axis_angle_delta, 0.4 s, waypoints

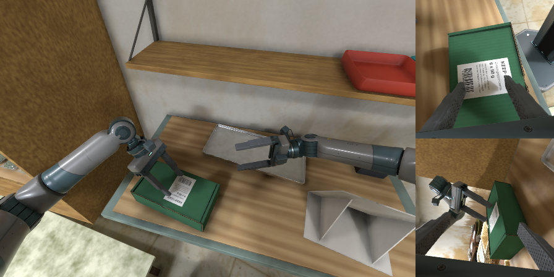R 553 -119 1001, -9 98 -17, 8 -16 -98, 128. L 485 124 944, -19 -50 -85, -91 40 -3, 75. Base. Head 0 46. Camera 137 -1 1539, 69 0 -72, 0 -100 0

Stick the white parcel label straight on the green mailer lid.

right position: 0.0 0.0 0.0
left position: 0.6 2.7 5.3; rotation: -0.97 -0.21 -0.16 2.7; gripper: 11.7
base: 0.0 0.0 0.0
